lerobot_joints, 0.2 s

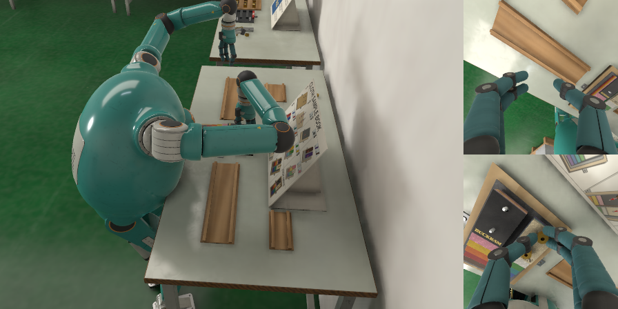R joints 100 35 -65 109 87 -97 165, 392 10 911, -1 0 -100, 33 -94 0, 9, tips 0 -13 145, 12 11 146, -12 15 146. L joints 80 89 -35 102 -79 109 -46, 450 380 1042, 0 0 -100, 13 -99 0, 40, tips 0 29 145, 12 -28 146, -12 -28 146. Torso joints 430. Base. Camera -58 -1113 1813, 26 72 -64, 94 -33 1
{"right_j1.pos": 99.6, "right_j2.pos": 35.0, "right_j3.pos": -65.3, "right_j4.pos": 109.2, "right_j5.pos": 87.2, "right_j6.pos": -97.4, "right_j7.pos": 165.3, "right_grip.pos": 7, "right_thumb_x.pos": 0.0, "right_thumb_y.pos": -13.1, "right_thumb_z.pos": 145.4, "right_index_x.pos": 11.5, "right_index_y.pos": 11.2, "right_index_z.pos": 146.1, "right_middle_x.pos": -11.5, "right_middle_y.pos": 15.4, "right_middle_z.pos": 146.2, "left_j1.pos": 79.8, "left_j2.pos": 89.2, "left_j3.pos": -35.1, "left_j4.pos": 102.2, "left_j5.pos": -78.6, "left_j6.pos": 108.8, "left_j7.pos": -45.9, "left_grip.pos": 32, "left_thumb_x.pos": 0.0, "left_thumb_y.pos": 29.2, "left_thumb_z.pos": 145.5, "left_index_x.pos": 11.5, "left_index_y.pos": -27.8, "left_index_z.pos": 146.4, "left_middle_x.pos": -11.5, "left_middle_y.pos": -27.8, "left_middle_z.pos": 146.5, "t1.pos": 430.0, "forward.pos": 0.0, "left.pos": 0.0, "turn_left.pos": 0.0}

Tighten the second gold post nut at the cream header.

{"right_j1.pos": 99.6, "right_j2.pos": 35.0, "right_j3.pos": -65.3, "right_j4.pos": 109.2, "right_j5.pos": 87.2, "right_j6.pos": -97.5, "right_j7.pos": 165.3, "right_grip.pos": 9, "right_thumb_x.pos": 0.0, "right_thumb_y.pos": -14.7, "right_thumb_z.pos": 145.4, "right_index_x.pos": 11.5, "right_index_y.pos": 12.7, "right_index_z.pos": 146.1, "right_middle_x.pos": -11.5, "right_middle_y.pos": 17.0, "right_middle_z.pos": 146.2, "left_j1.pos": 79.8, "left_j2.pos": 89.2, "left_j3.pos": -35.1, "left_j4.pos": 102.2, "left_j5.pos": -78.5, "left_j6.pos": 108.8, "left_j7.pos": -45.9, "left_grip.pos": 31, "left_thumb_x.pos": 0.0, "left_thumb_y.pos": 28.7, "left_thumb_z.pos": 146.0, "left_index_x.pos": 11.5, "left_index_y.pos": -27.4, "left_index_z.pos": 146.3, "left_middle_x.pos": -11.5, "left_middle_y.pos": -28.0, "left_middle_z.pos": 146.4, "t1.pos": 430.1, "forward.pos": 0.0, "left.pos": 0.0, "turn_left.pos": 0.0}
